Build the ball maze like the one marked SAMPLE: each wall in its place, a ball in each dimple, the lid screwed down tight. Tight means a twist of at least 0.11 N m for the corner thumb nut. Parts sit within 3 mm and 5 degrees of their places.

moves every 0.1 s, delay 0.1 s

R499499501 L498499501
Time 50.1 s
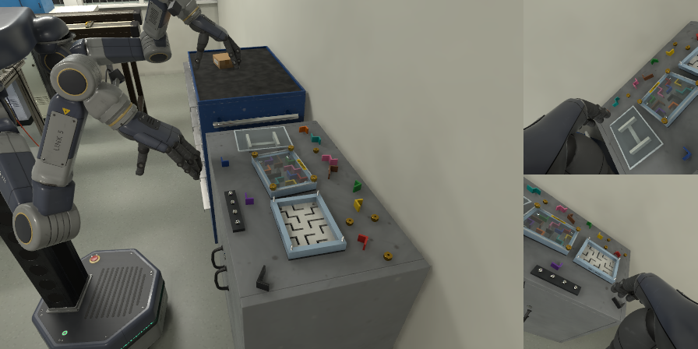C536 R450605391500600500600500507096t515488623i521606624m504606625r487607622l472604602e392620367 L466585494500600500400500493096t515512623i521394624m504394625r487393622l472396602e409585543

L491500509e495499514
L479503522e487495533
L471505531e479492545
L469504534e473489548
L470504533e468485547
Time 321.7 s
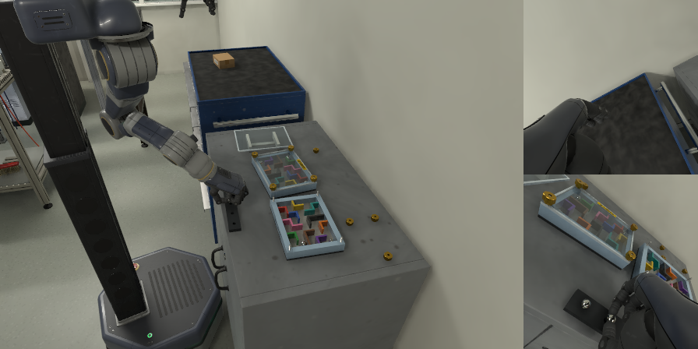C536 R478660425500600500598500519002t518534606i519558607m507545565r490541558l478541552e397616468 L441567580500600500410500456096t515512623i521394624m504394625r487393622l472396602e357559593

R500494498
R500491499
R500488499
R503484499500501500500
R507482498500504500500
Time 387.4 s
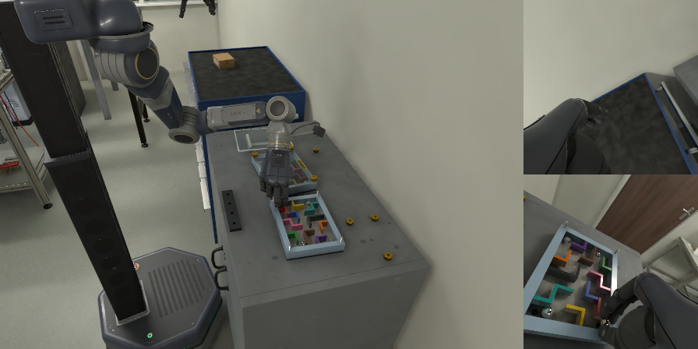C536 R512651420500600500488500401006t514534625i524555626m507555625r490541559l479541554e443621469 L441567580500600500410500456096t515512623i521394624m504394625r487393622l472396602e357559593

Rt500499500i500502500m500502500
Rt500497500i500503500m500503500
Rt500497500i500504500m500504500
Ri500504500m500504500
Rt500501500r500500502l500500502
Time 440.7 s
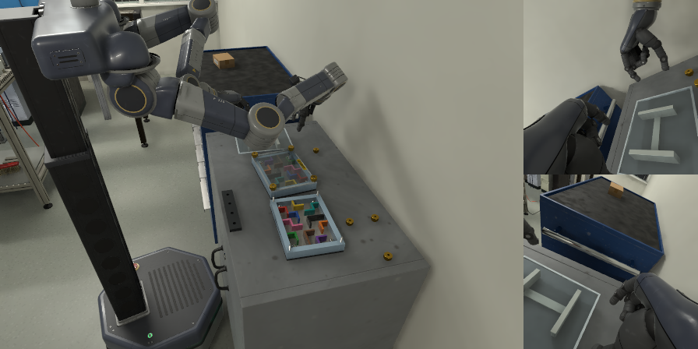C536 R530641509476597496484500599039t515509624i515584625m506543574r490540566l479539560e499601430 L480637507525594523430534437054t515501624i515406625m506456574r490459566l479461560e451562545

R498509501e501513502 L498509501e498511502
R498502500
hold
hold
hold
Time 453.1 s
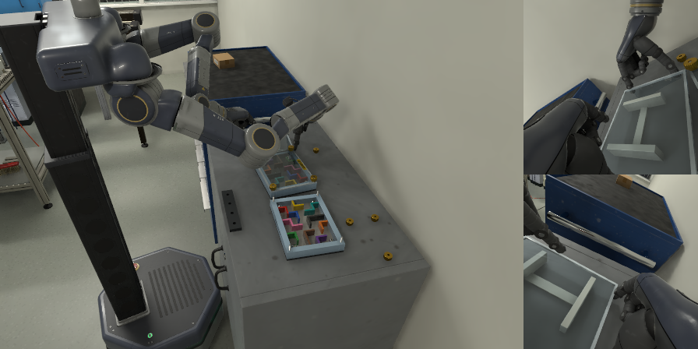C536 R526657509476597496482500598065t516489622i515596626m506543574r490540566l479539560e496614428 L485652508524594523431534436065t515508624i515400625m506456574r490459566l479461560e452573545

Rt504503501i503498501 Lt505489502
Rt502502500i504499500
hold
Ri503499500
Rt502500500
Lt504489502
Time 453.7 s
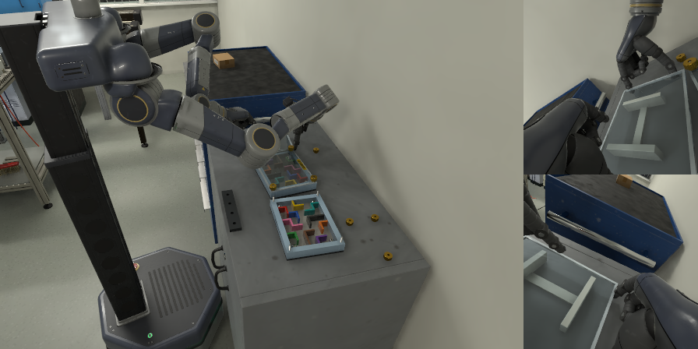C536 R526657509476597496483500598063t516492623i516597626m506543574r490540566l479539560e496614428 L485652508524594523431534436064t515507624i515400625m506456574r490459566l479461560e452573545

Rt502500500i503498501
Ri503497501
Lt504489502
Rt503500500
Lt504488503
Ri503497501
hold
hold
Lt505488502
hold
hold
Lt505488502
hold
Ri503496501
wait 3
Ri502497501
hold
hold
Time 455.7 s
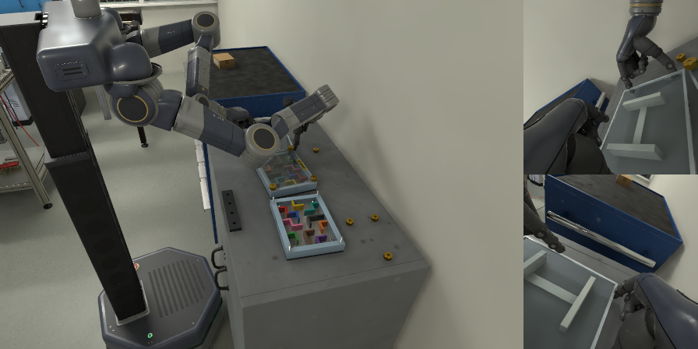C536 R526657509476597496482500598063t516492623i515597626m506543574r490540566l479539560e496614428 L485652508524594523431534436063t515506624i515400625m506456574r490459566l479461560e452573545

hold
Ri503497501
hold
Lt505489503
hold
Ri503498501
Lt506488502
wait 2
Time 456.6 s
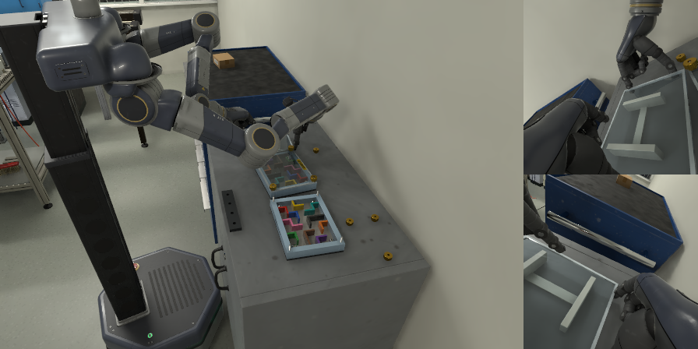C536 R526657509476597496482500598064t516492623i515598626m506543574r490540566l479539560e496614428 L485652508524594523431533436064t515507625i515400625m506456574r490459566l479461560e452573545

Ri504498500
Ri504499500
Ri504500500
R496499500 Lt504488502
Ri503499501
Ri503498501
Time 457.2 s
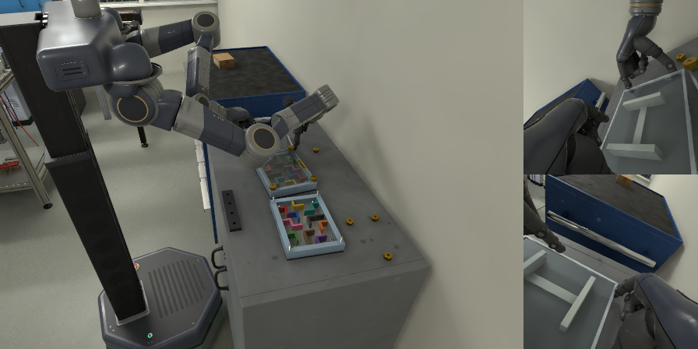C536 R526657509476597496482500598064t516492623i516598625m506543574r490540566l479539560e496614428 L485652508524594523431534436064t515507624i515400625m506456574r490459566l479461560e452573545

Ri503497501
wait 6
Ri503497501
hold
hold
hold
Ri502497501
hold
hold
Ri503498500 Lt504489503
hold
hold
Lt504488502
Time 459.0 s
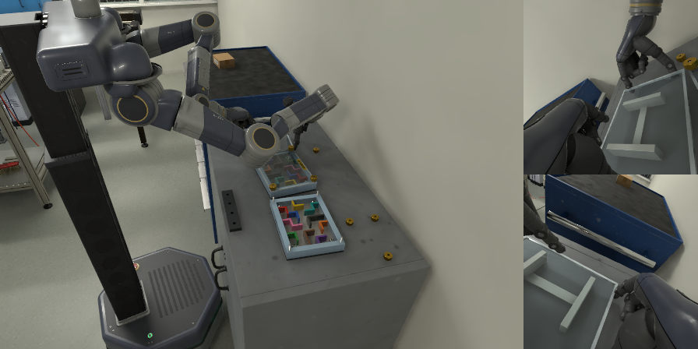C536 R526657509476597496482500598063t516492623i515597625m506543574r490540566l479539560e496614428 L485652508524594523431534436064t515507624i515400625m506456574r490459566l479461560e452573545

Ri503498501
Ri503497501 Lt505488502
hold
Ri503496501 Lt505489502
Ri503496502
Ri503496502
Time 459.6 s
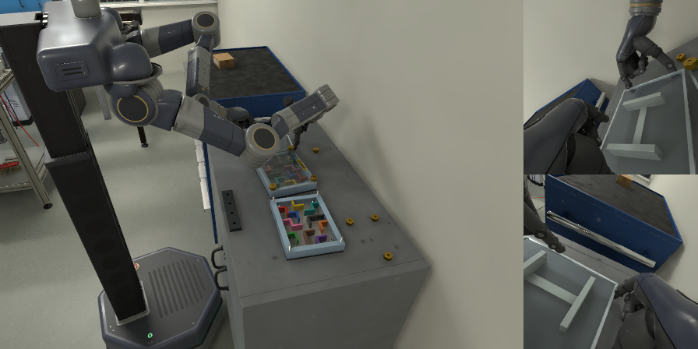C536 R526657509476597496483500598063t516492623i515596626m506543574r490540566l479539560e496614428 L485652508524594523431534436063t515506624i515400625m506456574r490459566l479461560e452573545

Ri503495501
Ri503496501
Lt505489502
Ri503498501
hold
Ri503498500
Ri504499500
hold
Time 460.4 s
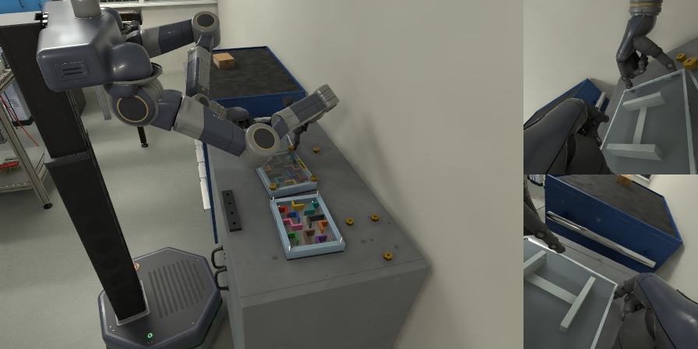C536 R526657509476597496482500598063t516491622i515596626m506543574r490540566l479539560e496614428 L485652508524594523431534436063t515507624i515400625m506456574r490459566l479461560e452573545

hold
Lt506489502
Ri503498501
hold
Ri503497501 Lt505489502
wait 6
Ri502497501
hold
hold
hold
Ri503498501
Lt504488503
hold
Ri503498500
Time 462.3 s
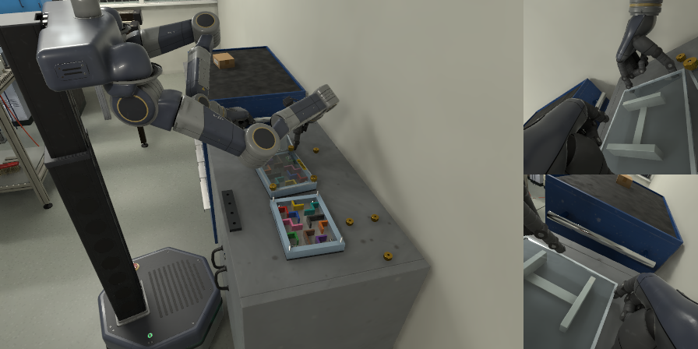C536 R526657509476597496482500598063t516492623i515597626m506543574r490540566l479539560e496614428 L485652508524594523431534436064t515507624i515400625m506456574r490459566l479461560e452573545

Ri503499500
Lt505488502
hold
hold
Lt505489502
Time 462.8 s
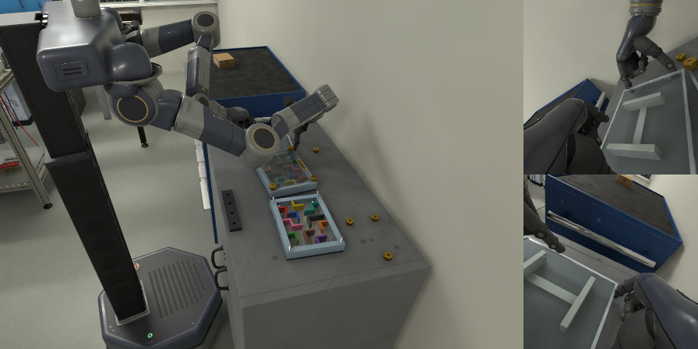C536 R526657509476597496482500598063t516492623i515597626m506543574r490540566l479539560e496614428 L485652508524594523431533436063t515506625i515400625m506456574r490459566l479461560e452573545

Ri503498501
hold
Ri503497501
hold
hold
Lt505490502
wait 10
L501498501
R496498499 L501497501
R496497499e503497498 L501496501
R496497500 L501495502
R496496500 L502495502
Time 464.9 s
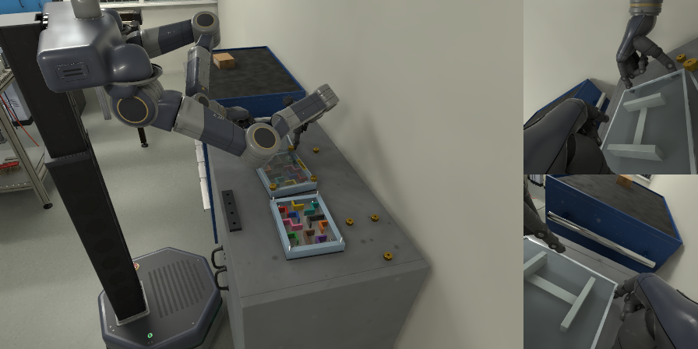C536 R526656509476597496482500598063t516492623i515597626m506543574r490540566l479539560e496614427 L485651508524594523431534436064t515507624i515400625m506456574r490459566l479461560e452573545

R495494500 L502494501
R495494500 L501494501e499494501
R496495501 L500494501e499494500
L501496501
hold
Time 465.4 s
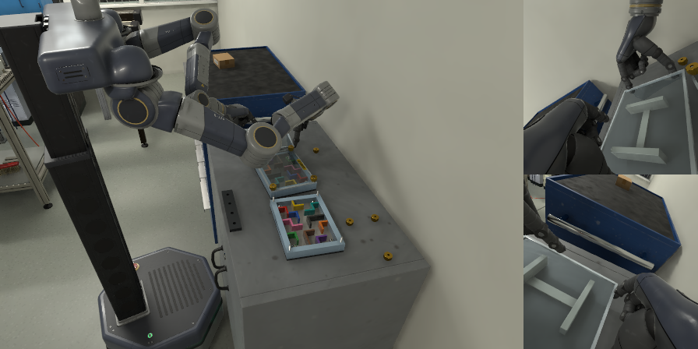C536 R526654509476597496482500598063t516492623i516597626m506543574r490540566l479539560e497613427 L485649508524594523431534436064t515507624i515400625m506456574r490459566l479461560e452571545

hold
hold
hold
Ri503498501
hold
Lt504488502
hold
Ri503499500
Lt505489502
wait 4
Ri503498501
hold
Ri503497501
hold
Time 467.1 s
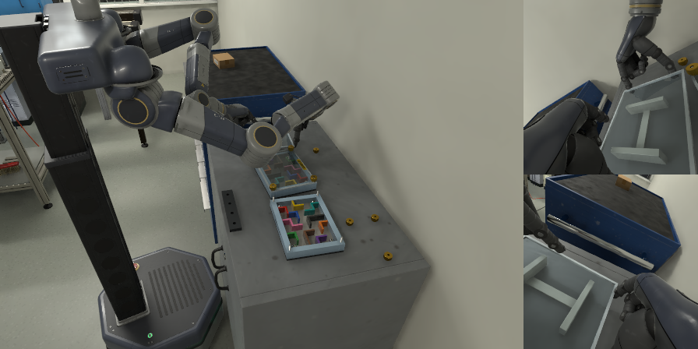C536 R526654509476597496482500598063t516492623i516596626m506543574r490540566l479539560e497613427 L485649508524594523431534436064t515507624i515400625m506456574r490459566l479461560e452571545

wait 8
Lt506490502
hold
hold
hold
hold
hold
Lt505490502
hold
hold
R496497499 L501496501t504490502
R496494499i503497501 L501494501
R497491500i502497501 L501492501
R497490500 L501490501
R496489500 L500489501
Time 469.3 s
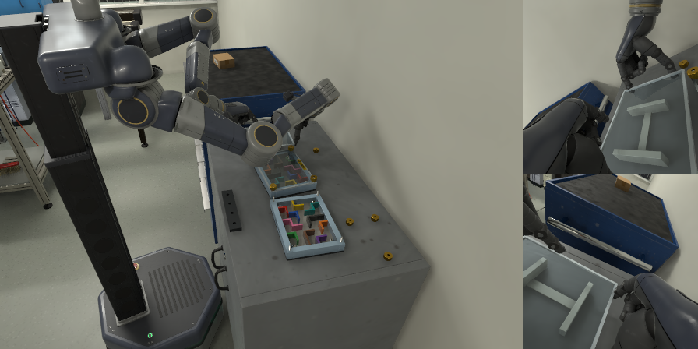C536 R526651509476597496482500598063t516492623i516596626m506543574r490540566l479539560e497612427 L485646508525594523431534436064t515507624i515400625m506456574r490459566l479461560e451570546

R496489500 L500488502
R497488500 L500487502
R497487501i503498500 L501487502e498490502
R497488501i502499500 L501488501
R497490500 L501490501
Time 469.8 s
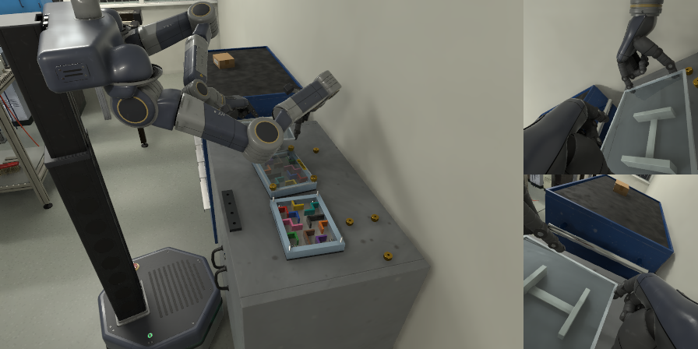C536 R526646509476597496482500598063t516492623i516596626m506543574r490540566l479539560e498609427 L485640508525594523431534436064t515507624i515400625m506456574r490459566l479461560e450566547

R497493499500500500500 L501492501
R497494498 L501493500500500499500t503491502
R497496495500501500500i502498501 L502496498500501499500
R498497493500501500500 L503498497500502499500
R499499491500502500500 L503499495500502499500
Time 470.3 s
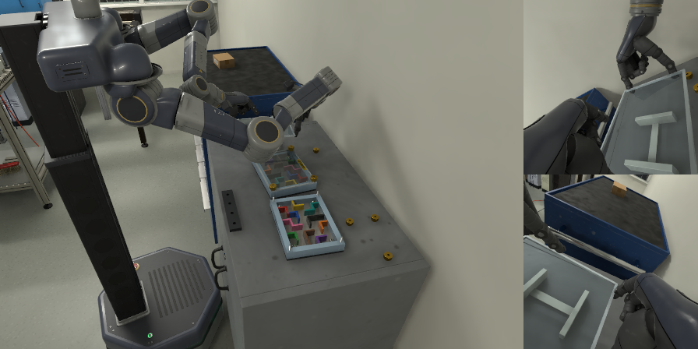C536 R526643507476597497484500599063t516492623i515596626m506543574r490540566l479539560e498608425 L486638507525594523429534438065t515508624i515400625m506456574r490459566l479461560e450564547

R499499488500503500500 L503499494500503499500
R500499484500504500500 L504499493500504499500
R501499481500505500500 L505498491500505499500
R501499479500506500500 L505498490500506499500
R501499478500507500500e496503479 L506499489500507499500t505490503e500497496
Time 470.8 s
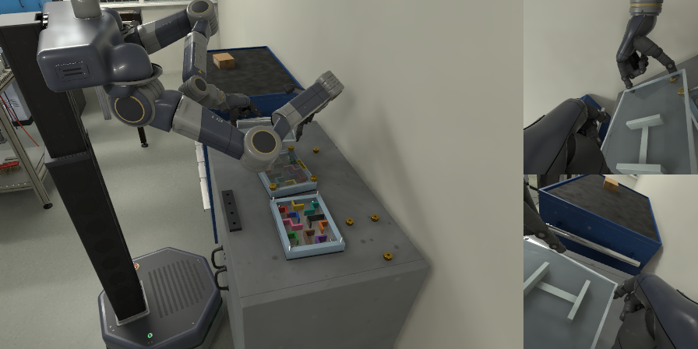C536 R528643500476597499493500600063t516492623i515596626m506543574r490540566l479539560e497611419 L488638503527594521424534444065t514508624i515400625m506456574r490459566l479461560e450564546

R501500476500507500500 L507499488500507499500e500496495
R502500475499507500500i503499500 L507498486500507499500
R502499474499507500500 L507499486500507499500
R502499474500507501500 L507499487499508499500t505489502
R501499475500507501500 L508499488499508499500
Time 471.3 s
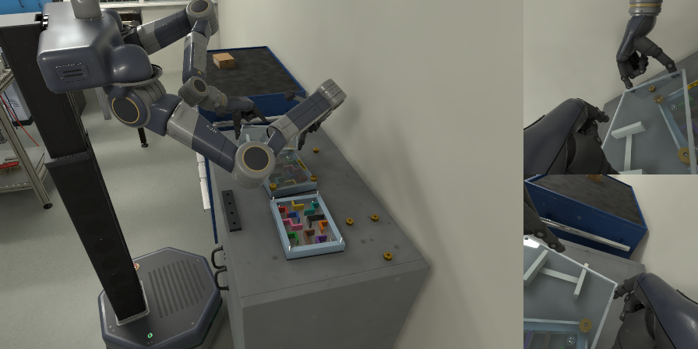C536 R531643486476597502507500600063t516492623i516596626m506543574r490540566l479539560e493613407 L491638495529594517417534455064t515507624i515400625m506456574r490459566l479461560e451563543

R500498475500507500500 L508498487500507499500
R499499476500507500500i503498501 L508498486500507499500t504490502e501498495
R499499476500508500500 L508498486500508499500e500497496
R499499477499507500500i503497501e490502483 L509498487500508499500t504490502e501499498
R499499479499506500500e490500485 L508498487499507499500e501500498
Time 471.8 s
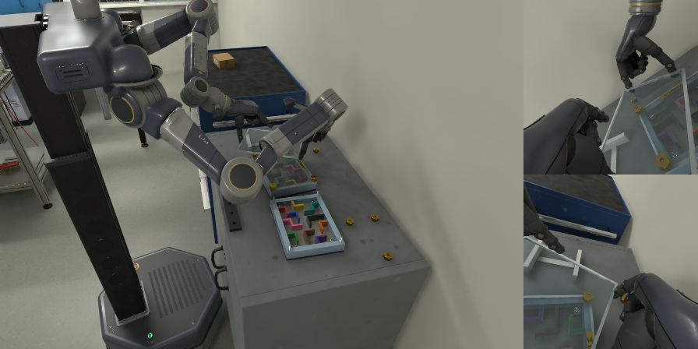C536 R533643472477597506523499597063t516492623i516596626m506543574r490540566l479539560e487617396 L495638487531594512411534469064t515507624i515400625m506456574r490459566l479461560e451563542

R499499482500505500500i502497501e491502488 L507498489499505499500t504489502
R498500485500504500500e492503491 L507498491500504499500
R498500488500504500500e494502493 L506497492500504499500
R498499491500503501500 L504498494499503499500
R497499495
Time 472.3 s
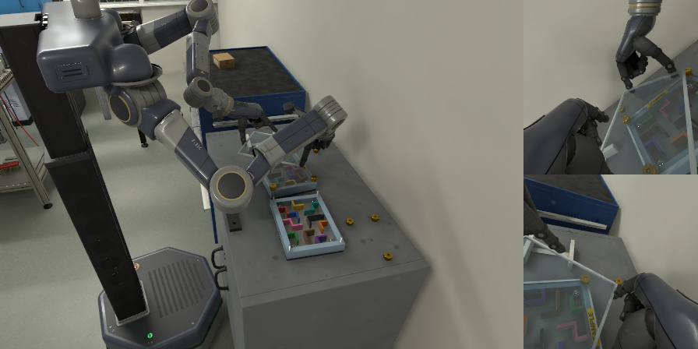C536 R534643463477597508533500594063t516492623i515595626m506543574r490540566l479539560e482618390 L498638482532594509408533478064t515507624i515400625m506456574r490459566l479461560e451562541

Ri503499500
Lt505489502
L501498500
hold
hold
hold
Ri503498501
hold
Ri503497501
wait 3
Ri502497501
hold
Lt505490502
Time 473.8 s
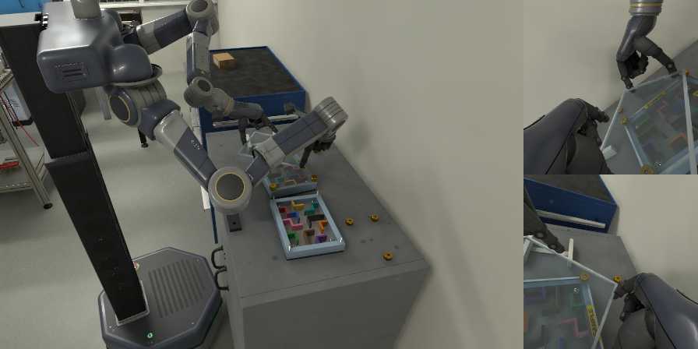C536 R534643462477597508534500594063t516492623i515595626m506543574r490540566l479539560e481618389 L498638481532594508408533479063t515507624i515400625m506456574r490459566l479461560e451563541

hold
Ri503498501
hold
Ri503499500
hold
Ri503500500 Lt506490502
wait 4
Ri502498501 Lt505490502
hold
hold
hold
Ri503499500
hold
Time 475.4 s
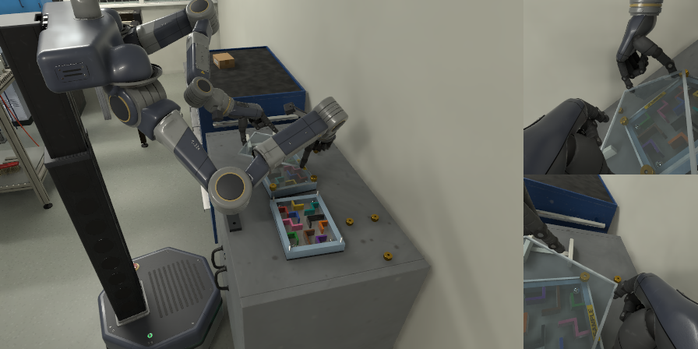C536 R534643462477597508534500594063t516492623i515596626m506543574r490540566l479539560e481618389 L498638481532594508408533479064t515507624i515400625m506456574r490459566l479461560e451563541

Ri502500500
Lt504490502
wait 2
R496499498500500500500i503499501 L502498499500501499500
R497500494500501500500 L503499496500502499500
R497499490500503500500 L504499494500503499500
R497499486500504500500 L505499491499504499500
R498499482500505500500 L507498489499505499500t504491502
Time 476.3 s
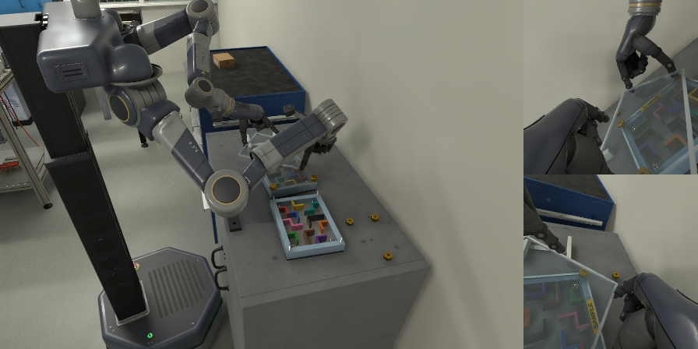C536 R534643459477597509537500593063t516492623i515597626m506543574r490540566l479539560e480619387 L499638479533594507407533483064t515507624i515400625m506456574r490459566l479461560e451563541

R499499480500506500500i503499500 L509498488500506499500
R498499478500507500500i503500500 L509499486500507499500e501501496
R497499478500507500500 L509499485499508499500e501500495
R497498478500507500500i502501500 L509498484499508499500
R498498477500507500500 L510497484499507499500
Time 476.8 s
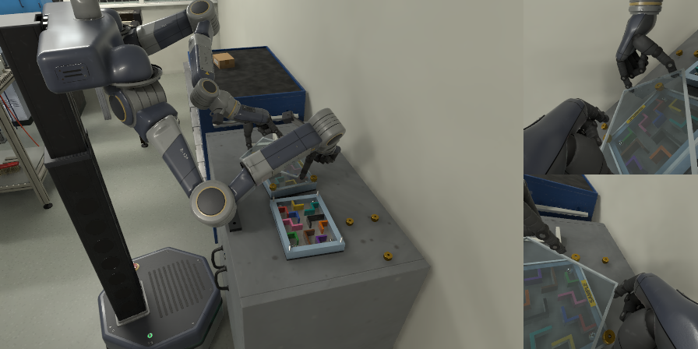C536 R535643446479597512550500587063t516492623i516598626m506543574r490540566l479539560e473621382 L503638472533594502406533496065t515508624i515400625m506456574r490459566l479461560e452563539

R498499478500507500500e488500489 L510498483499507499500
R498499478500507500500i503499500 L510498483499508499500
R497499478500507500500 L509498483499508499500t505489503
R496499478500508500500 L509497483499508499500e502501493
R496499477499508500500 L510497483499508499500t506489503
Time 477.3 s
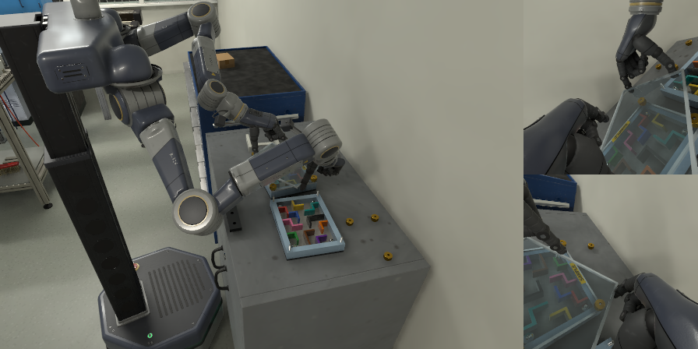C536 R536643433481597516562499578063t515492623i515598625m506543574r490540566l479539560e466622376 L508638463533594497406533510066t514509624i515400625m506456574r490459566l479461560e453565538

R497499477499507500500i502498501 L510498483499508499500t506488503
R497500478500507500500 L509498483499508499500t506487503
R497500479500507500500i503497501 L510497483499507499500
R497499479500507500500i503497501 L510498482499507499500t506487502e502502490
R497499479500507501500i503497501 L509498482499508499500
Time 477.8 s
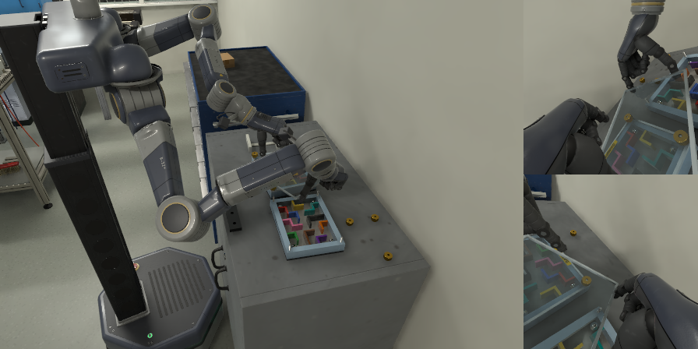C536 R536643420484597518574500567063t516492623i515597626m506543574r490540566l479539560e458624373 L514638454532594492409533524065t515508624i515400625m506456574r490459566l479461560e454566535

R497499479500507501500i503497501 L509498482499508499500
R496499479500507500500e489499494 L509498482499508499500
R496499480500507500500i504497501 L510498482499508499500
R497499481500507500500 L509498482499507500500
R497499483500506500500i504497501 L508498482499507500500
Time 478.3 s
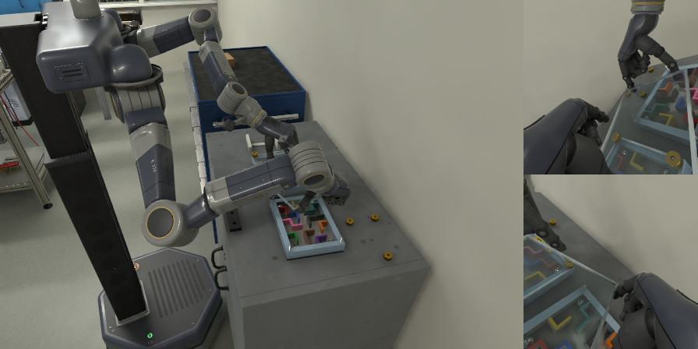C536 R536643407486597520583500555063t516492623i515596626m506543574r490540566l479539560e453624370 L519638445531594487414534538064t516507624i515400625m506456574r490459566l479461560e454568531

R496499483500506500500 L508498482499507499500t504488502e502503486
R495498484500506500500i503497501 L508499483499507499500e501502485
R495498485500506500500 L508499483499507499500
R496498486500505500500 L507499483499506500500
R496499487500505500500 L506498484499506500500
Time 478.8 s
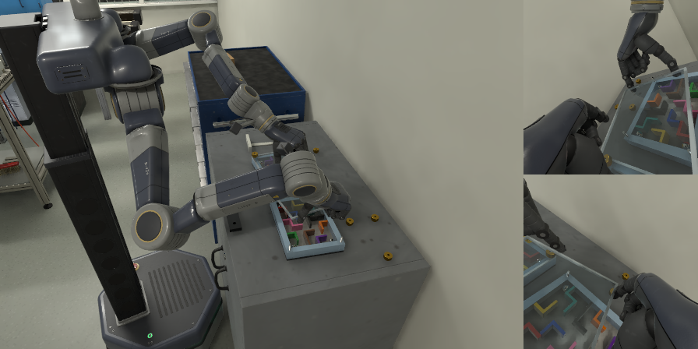C536 R535643397489597522590500543063t517492623i515596626m506543574r490540566l479539560e448625369 L524638436529594483420533549064t515507624i515400625m506456574r490459566l479461560e455569524

R496499487500505500500 L505498484499506499500
R497499488500504500500 L505498484499505499500
R497499489500504500500e495497497 L504498485499505500500
R496499489500504500500 L504497485499505500500t504489502
R496499490500504500500i503498501 L504497485499505500500t504490502e500508486
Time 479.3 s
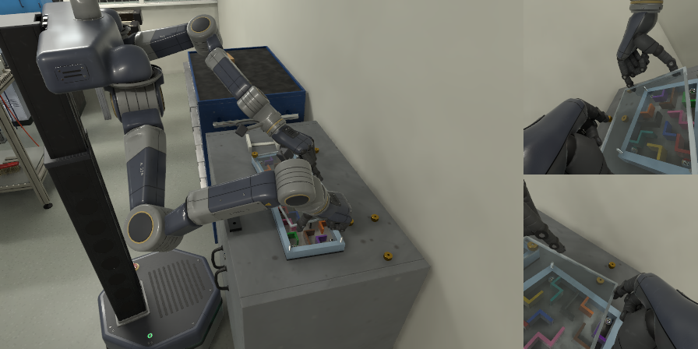C536 R534643389492597523594500533062t517492623i516595626m506543574r490540566l479539560e445625368 L527638429527594480425533557063t515506624i515400625m506456574r490459566l479461560e455571518

R497499491500504500500e499505504 L504498486499505499500e500511487
R497499492500504500500e501507506 L505497487499505499500t504490502e501514490
R497500494500503500500i503498500e501507505 L504498488498504500500
R497500495500502500500i503499500e501506504 L503498489498503500500
R497500495500502500500i503500500e501505504 L502498489499503499500
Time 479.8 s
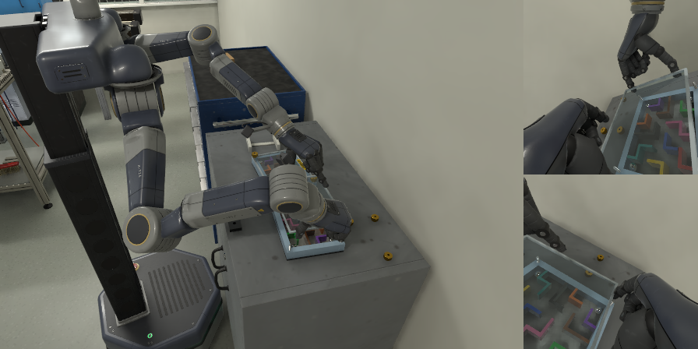C536 R534643383494597524597500525063t517492623i516596626m506543574r490540566l479539560e443627369 L530638423525594478430533564064t515507624i515400625m506456574r490459566l479461560e456576514

R497499496500502500500e502505505 L501497490499503499500
R497499497500501500500e503505505 L500498491499502500500
R498499499500501500500i503498501e503504504 L500499492499502500500
R498499500e503504504 L499499493
R497499501e503503503
